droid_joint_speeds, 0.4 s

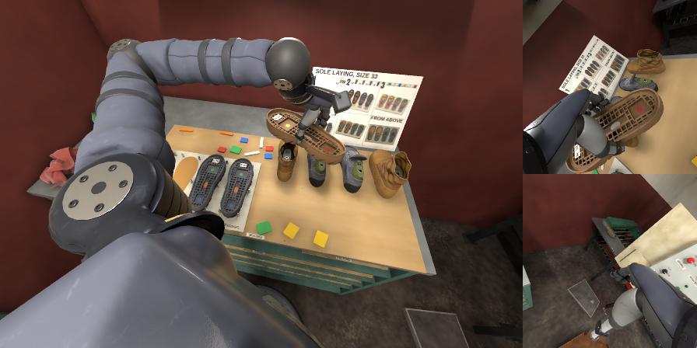R joints 74 91 -49 127 73 -91 57, 423 -421 364, 0 0 -100, 91 -42 0, 96, tips 15 -12 123, 21 106 124, 4 106 125, -13 107 122, -28 104 102. L joints 95 67 -83 131 66 -80 62, 467 235 300, -1 1 -100, -100 5 1, 72, tips 14 -6 125, 21 -93 127, 4 -94 125, -12 -96 122, -28 -92 108. Torso joints 799. Base. Head 45 53. Camera 103 52 642, 42 42 -80, 70 -71 0

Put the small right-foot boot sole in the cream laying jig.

[0.00, 0.00, 0.00, 0.00, 0.00, 0.00, 0.00, 0.00, 0.000, 0.000, 0.000, 0.000, 0.000, 0.000, 0.000, 0.000, 0.000, 0.000, 0.000, 0.000, 0.000, 0.000, 0.000, -0.10, 0.95, 0.12, -0.03, 0.63, 0.55, -1.46, 0.40, 0.000, 0.000, 0.000, 0.000, 0.000, 0.000, 0.000, 0.000, 0.000, 0.000, 0.000, 0.000, 0.000, 0.000, 0.000, 0.000, 0.000, 0.000, 0.000, 0.00, 0.00]
